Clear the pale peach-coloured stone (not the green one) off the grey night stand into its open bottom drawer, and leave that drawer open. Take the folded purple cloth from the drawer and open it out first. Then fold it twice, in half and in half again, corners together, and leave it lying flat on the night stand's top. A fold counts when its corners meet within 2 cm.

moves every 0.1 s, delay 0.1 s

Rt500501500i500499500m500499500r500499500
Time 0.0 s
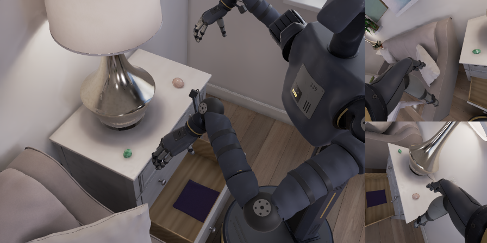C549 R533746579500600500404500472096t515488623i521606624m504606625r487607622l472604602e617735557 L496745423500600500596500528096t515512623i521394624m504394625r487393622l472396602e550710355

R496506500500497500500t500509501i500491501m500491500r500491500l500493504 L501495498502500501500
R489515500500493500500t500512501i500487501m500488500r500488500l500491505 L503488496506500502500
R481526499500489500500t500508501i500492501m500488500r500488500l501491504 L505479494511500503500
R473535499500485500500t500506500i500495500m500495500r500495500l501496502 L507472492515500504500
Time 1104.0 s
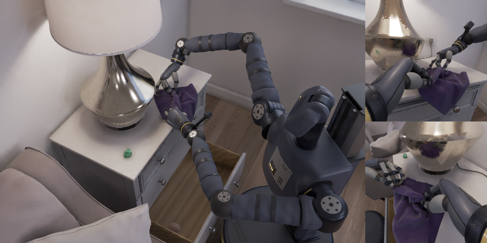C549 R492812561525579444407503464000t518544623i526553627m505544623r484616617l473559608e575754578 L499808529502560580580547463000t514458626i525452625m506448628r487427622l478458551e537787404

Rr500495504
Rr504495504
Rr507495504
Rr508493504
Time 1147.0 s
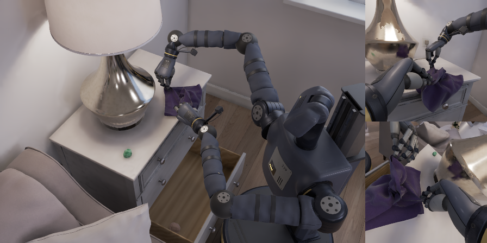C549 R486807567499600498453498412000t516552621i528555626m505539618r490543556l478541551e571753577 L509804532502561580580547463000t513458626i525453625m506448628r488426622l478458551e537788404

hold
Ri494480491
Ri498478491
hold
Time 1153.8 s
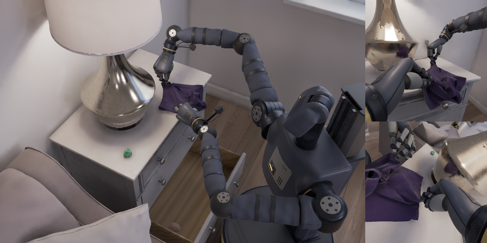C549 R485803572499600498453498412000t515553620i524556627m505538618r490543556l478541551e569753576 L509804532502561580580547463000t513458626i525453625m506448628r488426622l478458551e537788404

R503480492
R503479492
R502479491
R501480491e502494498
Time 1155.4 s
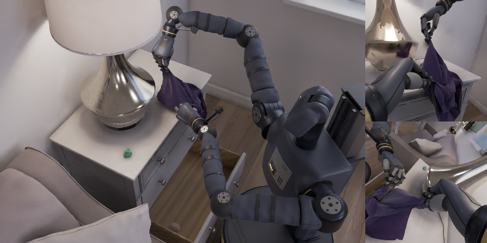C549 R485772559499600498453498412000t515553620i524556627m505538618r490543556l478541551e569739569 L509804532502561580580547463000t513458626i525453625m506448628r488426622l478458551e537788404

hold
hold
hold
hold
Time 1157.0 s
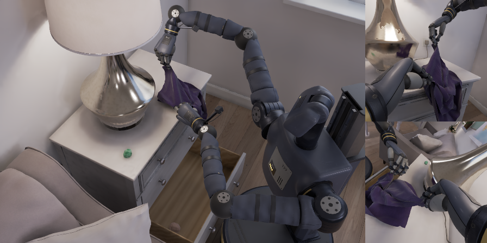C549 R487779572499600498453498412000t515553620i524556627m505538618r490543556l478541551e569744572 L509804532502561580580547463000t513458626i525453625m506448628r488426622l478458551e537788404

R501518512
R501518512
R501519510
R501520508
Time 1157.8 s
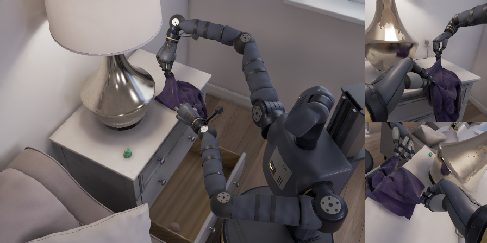C549 R488797580499600498453498412000t515553620i524556627m505538618r490543556l478541551e569752576 L509804532502561580580547463000t513458626i525453625m506448628r488426622l478458551e537788404

R500508501
hold
hold
hold
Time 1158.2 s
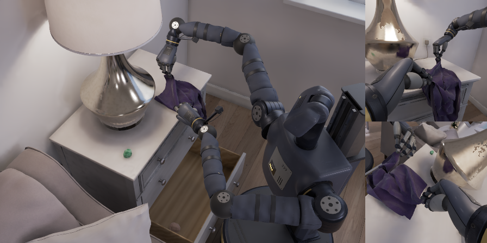C549 R488800581499600498453498412000t515553620i524556627m505538618r490543556l478541551e569754577 L509804532502561580580547463000t513458626i525453625m506448628r488426622l478458551e537788404

hold
hold
hold
hold
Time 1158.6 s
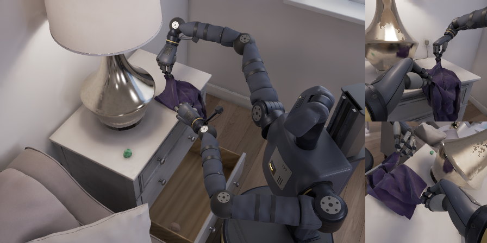C549 R488800581499600498453498412000t515553620i524556627m505538618r490543556l478541551e569754577 L509804532502561580580547463000t513458626i525453625m506448628r488426622l478458551e537788404

hold
R501501500500503500500
R502502501500505500500
R503502501500506500500
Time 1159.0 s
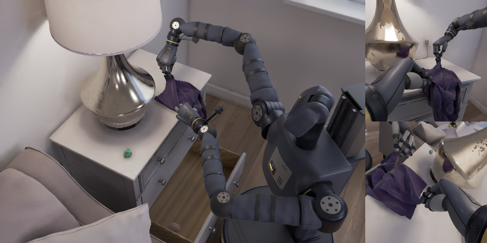C549 R488800581499600498450498413000t515553620i524556627m505538618r490543556l478541551e569754577 L509804532502561580580547463000t513458626i525453625m506448628r488426622l478458551e537788404

R503502501500507500500
R503502501500507500500
R503502501500506500500
R503502501500506500500
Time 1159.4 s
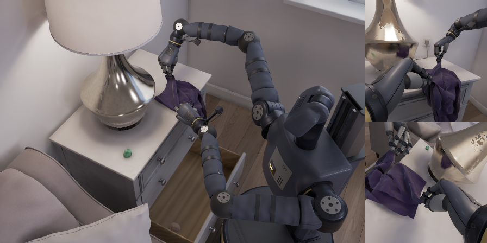C549 R489801582499600498442498419000t515553620i524556627m505538618r490543556l478541551e573752577 L509804532502561580580547463000t513458626i525453625m506448628r488426622l478458551e537788404

R503503501500507500500
R503502501500507500500
R503502501500507500500
R502502502500507500500
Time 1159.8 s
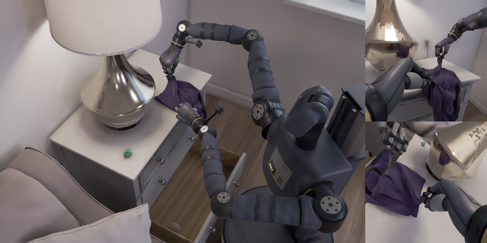C549 R490803582499600498434498425000t515553620i524556627m505538618r490543556l478541551e577749576 L509804532502561580580547463000t513458626i525453625m506448628r488426622l478458551e537788404

R502502501500506500500
R503502501500506500500
R503502501500507500500
R503502501500507500500
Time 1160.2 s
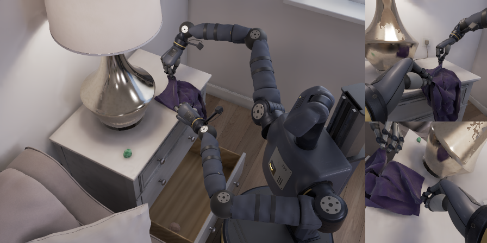C549 R491804583499600498427498432000t515553620i525556627m505538618r490543556l478541551e580747576 L509804532502561580580547463000t513458626i525453625m506448628r488426622l478458551e537788404

R502502501500506500500
R502502501501506500500
R503503501500507500500
R503503501500507500500
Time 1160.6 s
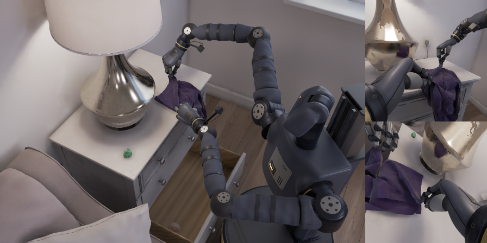C549 R492805583499600499420498440000t515553620i525556627m505538618r490543556l478541551e583745575 L509804532502561580580547463000t513458626i525453625m506448628r488426622l478458551e537788404

R502503500500507501500
R501504500500507500500
R501504500500506500500e505499499
R502504500500506500500
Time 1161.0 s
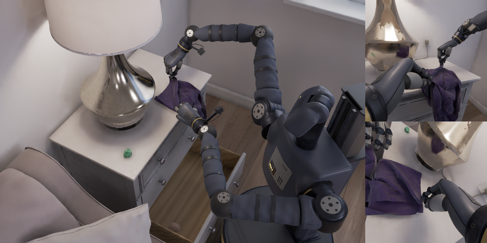C549 R493807584498600499414498448000t515553620i525556627m505538618r490543556l478541551e585743574 L509804532502561580580547463000t513458626i525453625m506448628r488426622l478458551e537788404

R502503500500507500500
R502504500500507500500
R502504500500506500500
R502504500500506500500
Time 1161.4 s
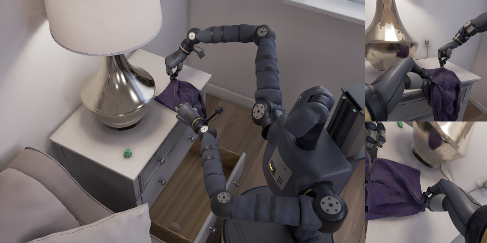C549 R494808584498600499410498457000t515553620i525556627m505538618r490543556l478541551e587741573 L509804532502561580580547463000t513458626i525453625m506448628r488426622l478458551e537788404

R502504500500507500500
R502503500500506500500
R501502500501505500500
R500502500500503500500
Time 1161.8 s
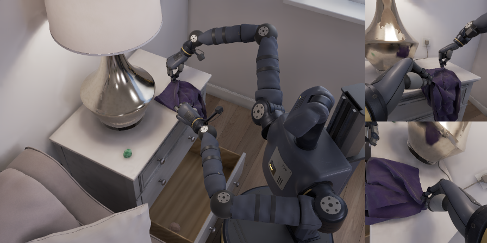C549 R495810584498600499406498466000t515553620i525556627m505538618r490543556l478541551e588739572 L509804532502561580580547463000t513458626i525453625m506448628r488426622l478458551e537788404

hold
hold
hold
hold
R501502500
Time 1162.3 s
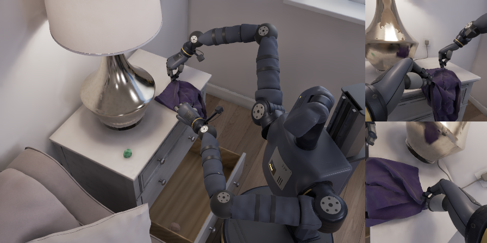C549 R494810584498600499406498467000t515553620i525556627m505538618r490543556l478541551e588738571 L509804532502561580580547463000t513458626i525453625m506448628r488426622l478458551e537788404

R501504500
R500505500
R500504500
hold
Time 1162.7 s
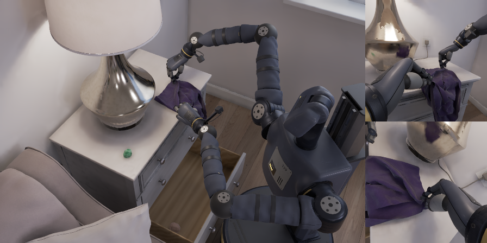C549 R495812584498600499406498467000t515553620i525556627m505538618r490543556l478541551e588739572 L509804532502561580580547463000t513458626i525453625m506448628r488426622l478458551e537788404

R501501500
hold
hold
R499499500t504520488i495479491
Rt502508495i497489495m500508503r500499502l501500501
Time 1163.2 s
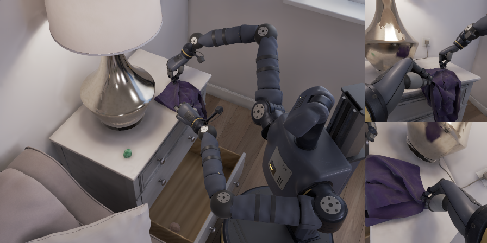C549 R495813584498600499406498467000t515553620i525556627m505538618r490543556l478541551e588739572 L509804532502561580580547463000t513458626i525453625m506448628r488426622l478458551e537788404

Rt501482503i500507498m500525507r500499503l501499503
Rt501464505i501518499m500539508r500498508l501497506
Rt500463505i499518499m501538508r500498507l501498507
Rt499473502i499515500m501521502l500499505
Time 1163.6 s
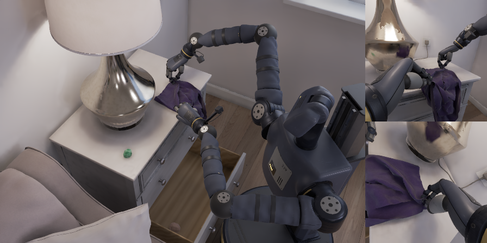C549 R494813584498600499406498467007t516540623i524564626m505558623r490542560l479540554e588739572 L509804532502561580580547463000t513458626i525453625m506448628r488426622l478458551e537788404

Rt499491500i500506500m501506500r500500502
Rr500500502
hold
hold
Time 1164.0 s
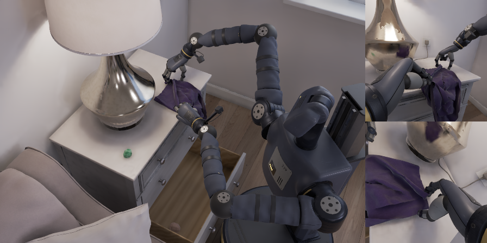C549 R494813584498600499406498467048t515515625i524578626m506578625r490540566l479539559e588739572 L509804532502561580580547463000t513458626i525453625m506448628r488426622l478458551e537788404

R499494499
R497488499
R497485499
R498484499
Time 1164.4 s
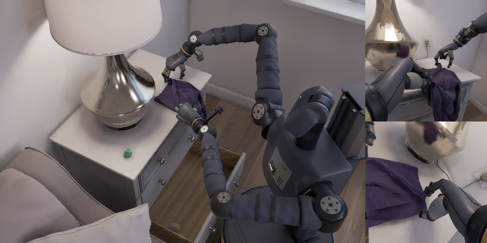C549 R494809584498600499406498467048t515515625i524578626m506578625r490540566l479539559e588738571 L509804532502561580580547463000t513458626i525453625m506448628r488426622l478458551e537788404

R499485499
R499487499
R500492500
hold
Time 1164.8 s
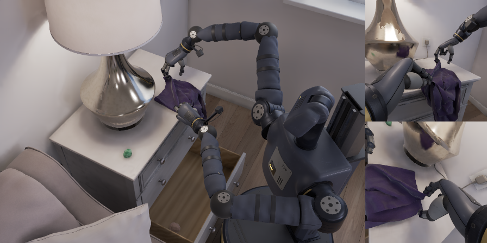C549 R493803584498600499406498467048t515515625i524578626m506578625r490540566l479539559e588736570 L509804532502561580580547463000t513458626i525453625m506448628r488426622l478458551e537788404

hold
hold
hold
R501500499501502499500
R502501500501505499500
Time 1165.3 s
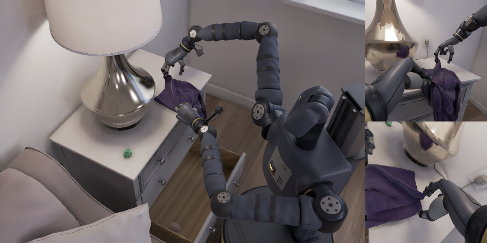C549 R493803584498600499405498468048t515515625i524578626m506578625r490540566l479539559e588735570 L509804532502561580580547463000t513458626i525453625m506448628r488426622l478458551e537788404

R503501500502506499500
R503501500502505499500
R503501499502505498500
R502501499502505498500
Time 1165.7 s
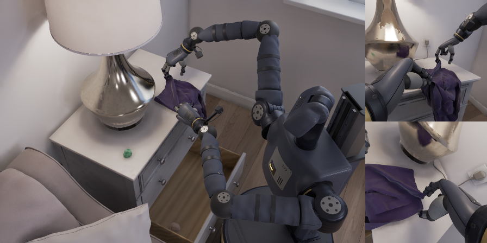C549 R494804584500600502403501476048t515515625i524578626m506578625r490540566l479539559e588732567 L509804532502561580580547463000t513458626i525453625m506448628r488426622l478458551e537788404

R502501500502505499500
R503501500502506499500
R503501500502506499500e500492494
R503501500502505498500
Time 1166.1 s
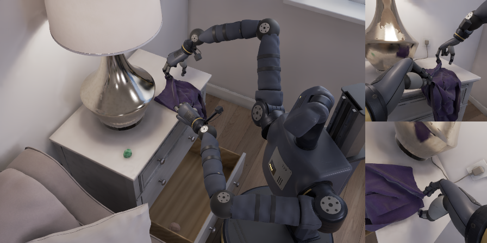C549 R496804584503600505401504484048t515515625i524578626m506578625r490540566l479539559e587727564 L509804532502561580580547463000t513458626i525453625m506448628r488426622l478458551e537788404

R503501500501505498500
R502501500501505499500
R502501499502506499500
R503501499502506498500
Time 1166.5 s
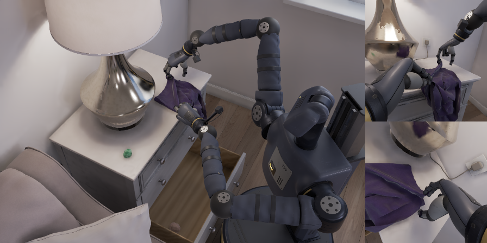C549 R497805584505600506400506492048t515515625i524578626m506578625r490540566l479539559e586724561 L509804532502561580580547463000t513458626i525453625m506448628r488426622l478458551e537788404

R503501500502505498500
R502502500502505499500
R502503500502505499500
R502503500502506499500
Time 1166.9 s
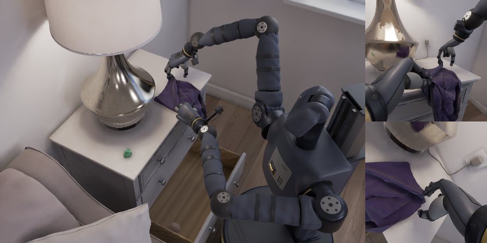C549 R498806584508599509400508501048t515515625i524578626m506578625r490540566l479539559e583720556 L509804532502561580580547463000t513458626i525453625m506448628r488426622l478458551e537788404

R503503499502506498500
R502504499502505498500
R501504500502505499500
R502505500501505499500
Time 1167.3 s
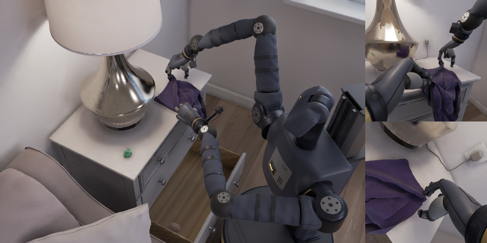C549 R499808584512599511401511509048t515515625i524578626m506578625r490540566l479539559e579716552 L509804532502561580580547463000t513458626i525453625m506448628r488426622l478458551e537788404

R502504500502505499500
R502504499502506498500e492496492
R502505499502506498500e495498497
R502505500502505499500e496499499
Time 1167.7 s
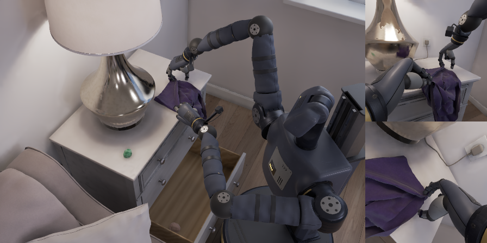C549 R500810584515598512403513518048t515515625i524578626m506578625r490540566l479539559e575714548 L509804532502561580580547463000t513458626i525453625m506448628r488426622l478458551e537788404

R501504501501504499500e496500498
R500503501501504499500e495500498
R500502500
hold
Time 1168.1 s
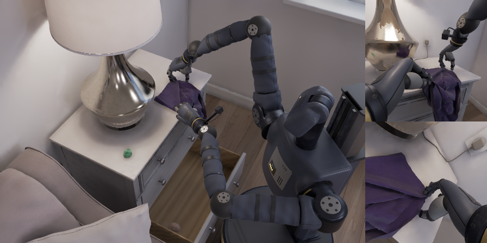C549 R500811585517598513404514525048t515515625i524578626m506578625r490540566l479539559e574714547 L509804532502561580580547463000t513458626i525453625m506448628r488426622l478458551e537788404

hold
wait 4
R500501500
R500503499
R501504499
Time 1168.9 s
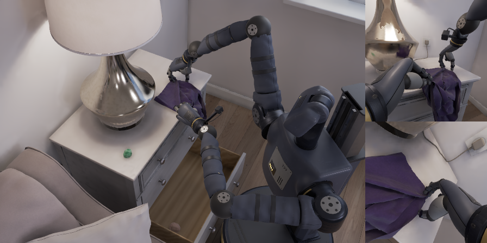C549 R500812584517598513404514525048t515515625i524578626m506578625r490540566l479539559e573713547 L509804532502561580580547463000t513458626i525453625m506448628r488426622l478458551e537788404

R501503500
R500501500
hold
hold
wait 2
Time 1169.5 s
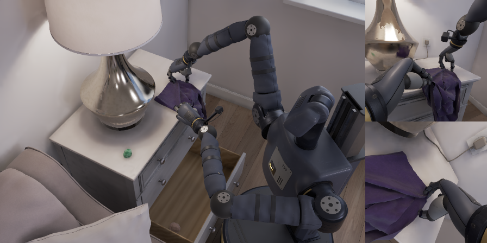C549 R500813584517598513404513525048t515515625i524577626m506578625r490540566l479539559e573714547 L509804532502561580580547463000t513458626i525453625m506448628r488426622l478458551e537788404

hold
hold
hold
R500501500
hold
R501502499
Ri499500500
hold
Ri500500499
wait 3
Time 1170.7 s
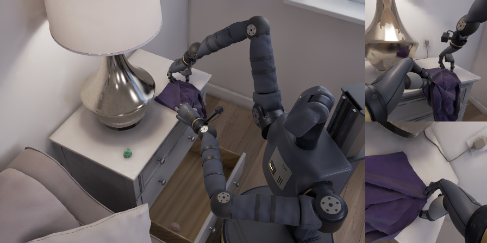C549 R500813584517598513404513525048t515515625i523578624m506578625r490540566l479539559e572714547 L509804532502561580580547463000t513458626i525453625m506448628r488426622l478458551e537788404

R500501500
Ri501500501m498493500
Rm497493502
Rm498487496
Rm500487495
Rm501487495
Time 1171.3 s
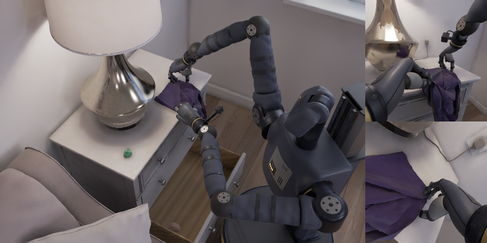C549 R500813584517598513404513525042t515515625i524577625m504567624r490540566l479539559e572714547 L509804532502561580580547463000t513458626i525453625m506448628r488426622l478458551e537788404

Rm501488494
Rm501488494
Rm500489493
Rm500489492
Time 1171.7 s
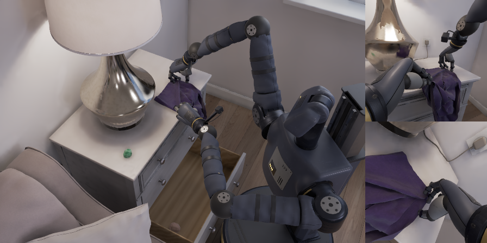C549 R500813584517598513404513525034t515516625i524577625m505551616r490540566l479539559e572714547 L509804532502561580580547463000t513458626i525453625m506448628r488426622l478458551e537788404

Rm500490492
Rm500491491
Rm500491491
Rm501492491
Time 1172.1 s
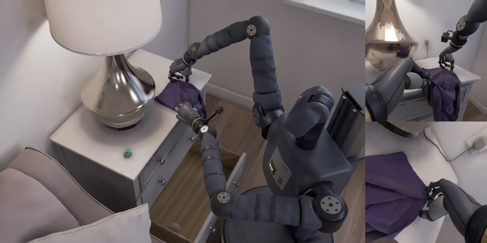C549 R500813584517598513404513525027t515516625i524577625m505538605r490540566l479539559e572714547 L509804532502561580580547463000t513458626i525453625m506448628r488426622l478458551e537788404

Rm501493490
R500501500m500495491
R500496500m500497493
R500490501m500499495
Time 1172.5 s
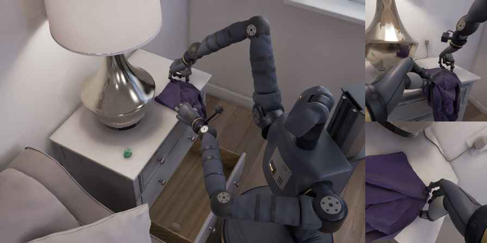C549 R500813584517598513404513525023t515515625i524578625m505529593r490540566l479539559e572714547 L509804532502561580580547463000t513458626i525453625m506448628r488426622l478458551e537788404

R499485502499499500500m500500496
R499484501m500501496e514502506
R498487501499497501500m500501496e515505509
R497492502499495502500m500501496e512506511
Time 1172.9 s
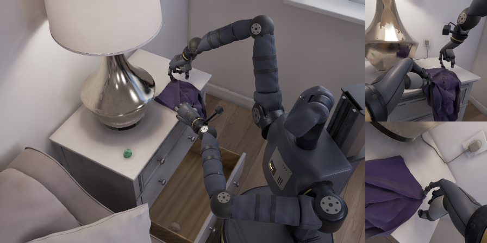C549 R500807585517598512404513523023t515515625i524578625m505529587r490540566l479539559e576714548 L509804532502561580580547463000t513458626i525453625m506448628r488426622l478458551e537788404

Rm500501496
Rm500501496
Rm500501496
Rm500501496
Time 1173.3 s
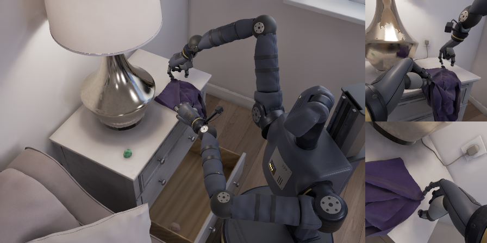C549 R499806585515598512403512519024t515515625i524578625m505531582r490540566l479539559e580715551 L509804532502561580580547463000t513458626i525453625m506448628r488426622l478458551e537788404

Rm500502496
R500497500m500502497
R500493499m500502497
R500491499m500502497
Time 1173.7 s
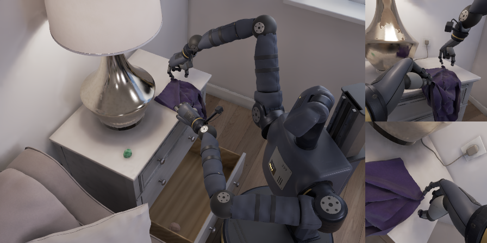C549 R499805585515598512403512519025t515515625i524578625m505533577r490540566l479539559e580715551 L509804532502561580580547463000t513458626i525453625m506448628r488426622l478458551e537788404

R500492500m500502497
R500495500m500502497
hold
hold
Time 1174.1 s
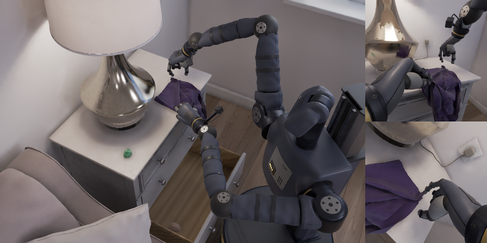C549 R499802585515598512403512519027t515515625i524578625m505536573r490540566l479539559e581714550 L509804532502561580580547463000t513458626i525453625m506448628r488426622l478458551e537788404

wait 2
Rt500498500i497498500m500499505
Rt498488500i498494501m500502509
Ri499494501m500503509
Ri500494501m500503509
Ri500494501m500504509
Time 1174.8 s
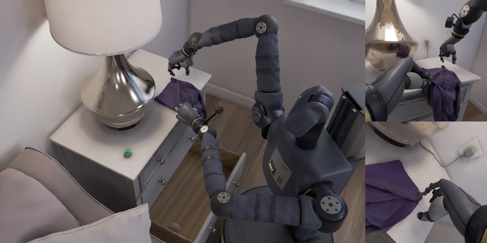C549 R499802585515598512403512519034t513506625i522573626m505537581r490540566l479539559e581714550 L509804532502561580580547463000t513458626i525453625m506448628r488426622l478458551e537788404

Ri499493501m500505509
Ri499491500m500505509
Ri499489498m500503507
Rm500502506
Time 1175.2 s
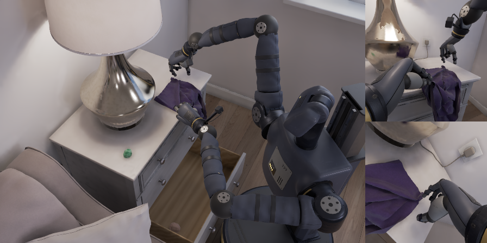C549 R499802585515598512403512519035t513504625i521565627m505542592r490540566l479539559e581714550 L509804532502561580580547463000t513458626i525453625m506448628r488426622l478458551e537788404

Rm500501505
Rm500501505
Rm500501505
Rm500501504
